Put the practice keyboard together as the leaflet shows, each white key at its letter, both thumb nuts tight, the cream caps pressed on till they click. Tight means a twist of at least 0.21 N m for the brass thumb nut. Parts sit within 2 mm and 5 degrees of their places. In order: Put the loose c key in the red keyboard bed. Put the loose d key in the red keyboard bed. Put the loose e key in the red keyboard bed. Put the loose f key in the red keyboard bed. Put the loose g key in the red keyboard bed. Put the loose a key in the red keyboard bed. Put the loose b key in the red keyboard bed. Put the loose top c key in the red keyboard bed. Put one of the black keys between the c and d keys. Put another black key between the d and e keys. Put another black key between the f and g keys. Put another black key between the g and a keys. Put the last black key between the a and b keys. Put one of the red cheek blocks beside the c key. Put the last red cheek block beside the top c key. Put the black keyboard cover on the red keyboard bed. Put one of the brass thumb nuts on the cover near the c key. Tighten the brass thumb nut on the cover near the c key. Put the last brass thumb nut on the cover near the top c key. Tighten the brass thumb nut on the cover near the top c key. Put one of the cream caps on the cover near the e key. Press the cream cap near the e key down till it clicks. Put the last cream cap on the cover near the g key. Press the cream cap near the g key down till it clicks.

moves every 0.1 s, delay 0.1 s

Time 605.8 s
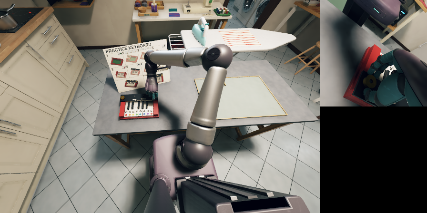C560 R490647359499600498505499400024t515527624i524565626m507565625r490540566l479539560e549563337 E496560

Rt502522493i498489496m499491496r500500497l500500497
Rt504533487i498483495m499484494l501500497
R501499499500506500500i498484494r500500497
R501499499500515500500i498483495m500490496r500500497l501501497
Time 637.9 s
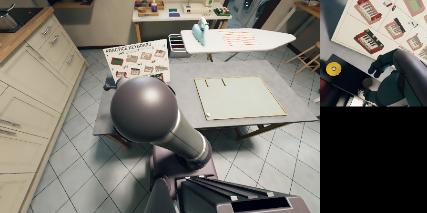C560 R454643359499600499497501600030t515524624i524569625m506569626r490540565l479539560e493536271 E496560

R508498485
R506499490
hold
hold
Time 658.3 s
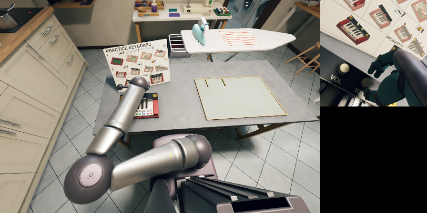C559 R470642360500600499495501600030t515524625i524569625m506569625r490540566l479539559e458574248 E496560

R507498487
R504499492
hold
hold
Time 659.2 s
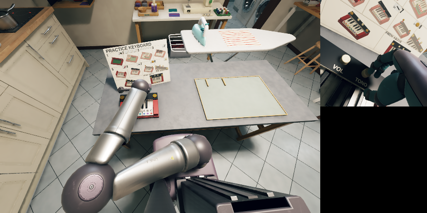C559 R472643356500600499495501600030t515524625i524569625m506569625r490540566l479539559e459573244 E496560

R501507500
R501508499
Ri500502501
hold
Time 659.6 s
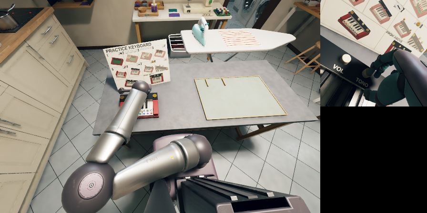C559 R472644356500600501495499600029t515524625i524568625m506569625r490540566l479539559e459573244 E496560

R501503498i499503501
R502499498e499503499
R502494499i500503501e499502499
R502491500i500502501
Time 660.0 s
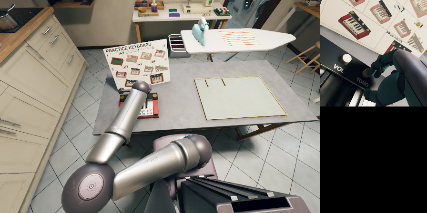C559 R472643356500600500495500600030t515524625i523570625m506569625r490540566l479539559e459573244 E496560

R501491500
R501495500500500500500i500499500
hold
hold
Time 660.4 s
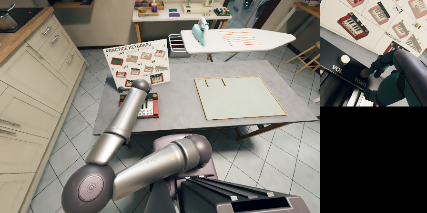C559 R472641356500600500495500600030t515524625i523570626m506569625r490540566l479539559e460573244 E496560

hold
Re492516498
Re485533498
Re480547499
Re480552501
Re482553505
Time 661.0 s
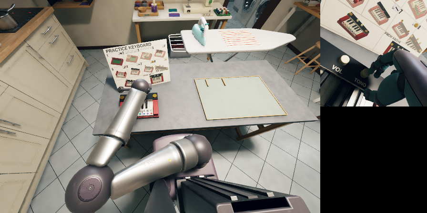C559 R472641356500600500495500600030t515524625i523570626m506569625r490540566l479539559e456581243 E496560

R501499500e484554507
Re486555508
Re489555512
Re491556514
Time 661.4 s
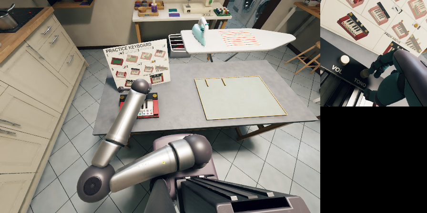C559 R472641356500600500495500600030t515524625i523570626m506569625r490540566l479539559e450599245 E496560

Re494556517
R497499492497500501500e498539511
R492498482493500502500e501516501
R485497471488500503500e502495488
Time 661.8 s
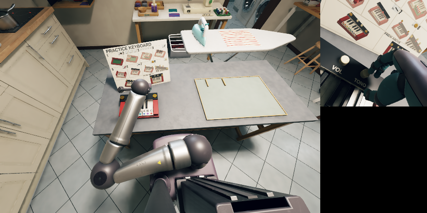C559 R472642355500600498495502600030t515524625i523570626m506569625r490540566l479539559e448618249 E496560

R482497464485501503500e503485483
R480497460484501503500e504491484
R480495459483501503500
R480499460484500502500e505492483
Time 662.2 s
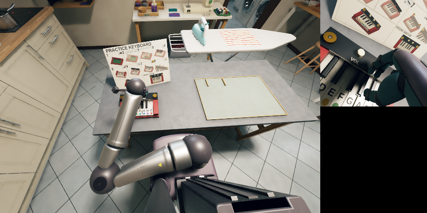C559 R465640343496598483495517598030t515524625i523570626m506569625r490540566l479539559e449614244 E496560

R481504462484500502500e504497486
R485513469487500502500e503514492
R490521478490501502500e502528498
R494525487e502533498
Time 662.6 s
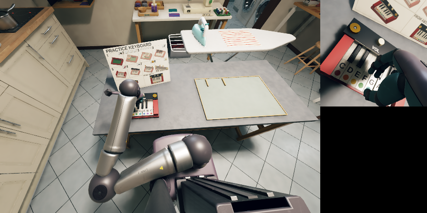C559 R458642330494594467495533594030t515524625i523570626m506569625r490540566l479539559e451617241 E496560

R497524492496500501500e502531500
R499519495e503525502
R500513498
R502509500
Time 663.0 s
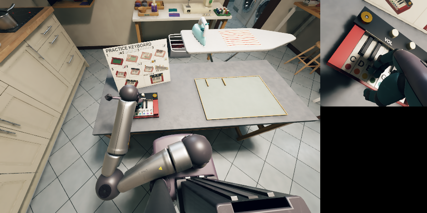C559 R457649327493593463495537593030t515524625i523570626m506569625r490540566l479539559e451624241 E496560

hold
R503501500
R503500500m501500500
R503500500
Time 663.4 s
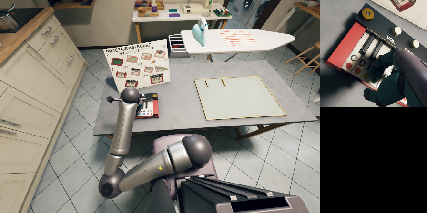C559 R457652327493592463495537593030t515524625i523569625m506569625r490540566l479539559e452627241 E496560

hold
R502500500
hold
Rm500501501
Ri501501500
hold
R502502499
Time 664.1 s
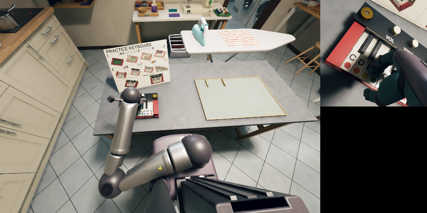C559 R458652328493593463495537593030t515524625i524569625m507569625r490540566l479539559e451627241 E496560

R502503499i500501500
R503503499m499502501
Rm499502501
R504502499
Rm500503501
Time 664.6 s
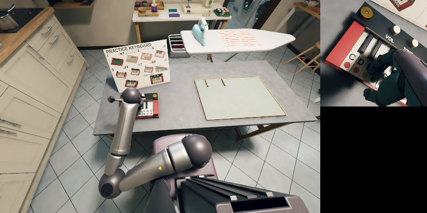C559 R458652327493593463495537593029t515524625i524568625m506568625r490540566l479539559e452627241 E496560

Rm500504501
R502502500i499503501
hold
Rm500505502
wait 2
R502502500i500504501
R503502500
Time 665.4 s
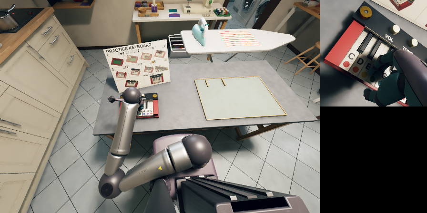C559 R459652327493593463495537593029t515524625i523568625m506568625r490540566l479539559e451627241 E496560

R504502500i501504501m501506502
R505502500
Ri501504500
hold
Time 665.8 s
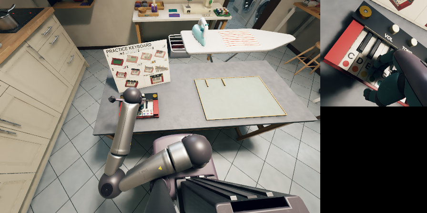C559 R459652327493593463495537593029t515524625i524569626m507568625r490540566l479539559e451627241 E496560

Ri500504500m500506501
hold
Ri499503501
hold
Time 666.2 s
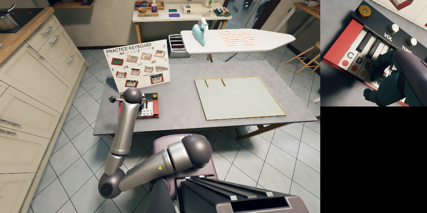C559 R460652327493593463495537593030t515524625i525570625m507569625r490540566l479539559e451627241 E496560

hold
Rm500506502
Ri499502500
R502501500
R502496500m500505503
R502488500t500492499i498511500m499514502e498495505
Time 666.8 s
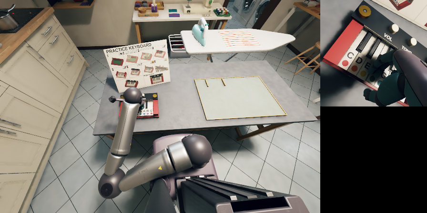C559 R460652327493593463495537593031t515524625i524570625m506570625r490540566l479539559e451626241 E496560

R502476501t500490500i498513500m499517502e496487508
R503466501i500509500m500511499e495480510
R507456502501500500500i501501500m501501499e494473510
R516453504502499500500t501494500i501502500m501500499e494463510
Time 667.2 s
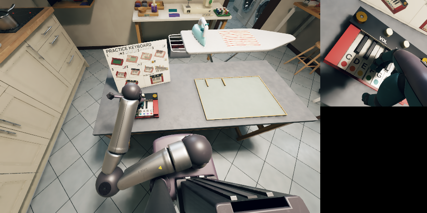C559 R461642328493593463495537593054t514515625i523582626m506585626r490540566l479539559e450621243 E496560

R532458509505496499500m500500499e495465514
R547466514507494499500m500500499e495467522
R558474518508493499500t500498500e494472529
R562478519509493499500e496467530
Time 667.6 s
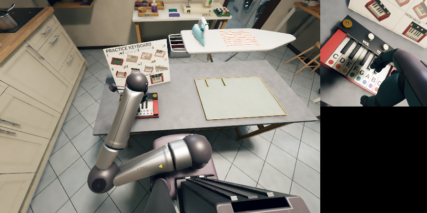C559 R473629332495595469490531595059t515510625i523584625m506584625r490540566l479539559e448609250 E496560

R564480519509493498500e500455526
R564480518509493498500
R565481518509493497500
R562481518509493497500
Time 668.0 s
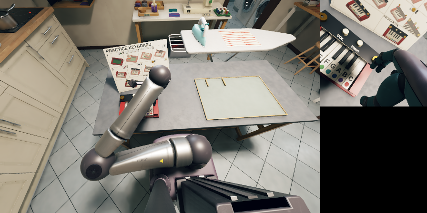C559 R494623338499598478483521596060t515509625i523584625m506584625r490540566l479539559e449593260 E496560

R555483516508494497500e508465538
R543487512506495498500e508473532
R527492507
hold
